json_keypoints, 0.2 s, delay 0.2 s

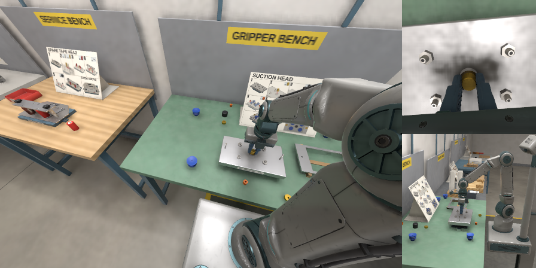R 386 28 88, 0 0 -100, 0 -100 0, 19. Base. Head 14 49. Camera -1 169 589, 64 16 -75, 25 -97 0
{"arm": {"points": [385.5, 27.7, 207.9, 385.9, 46.8, 87.9, 385.9, 8.2, 88.0]}, "base": [0.0, 0.0, 0.000], "head": [0.251, 0.852]}

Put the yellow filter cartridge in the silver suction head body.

{"arm": {"points": [385.4, 27.7, 207.9, 385.9, 67.6, 87.8, 385.8, -12.4, 87.9]}, "head": [0.249, 0.851]}
